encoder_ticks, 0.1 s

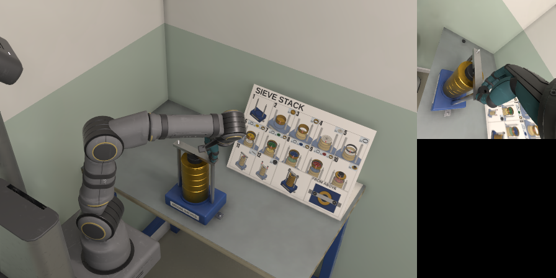R joints 67 1 26 99 36 85 -99, 372 -143 242, -1 -1 -100, 60 80 -1, 17, tips 14 24 104, 16 54 104, 4 54 104. Torso joints 426. Base. Camera -506 -713 1207, 63 42 -65, 56 -83 1
2814,2059,2341,3170,2457,3016,920,17,14,24,104,16,54,104,4,54,104,426,0,0,2048

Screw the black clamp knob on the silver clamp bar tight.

2892,1840,2369,3359,2545,2783,1249,3,16,53,91,16,37,97,4,45,101,427,0,0,2048
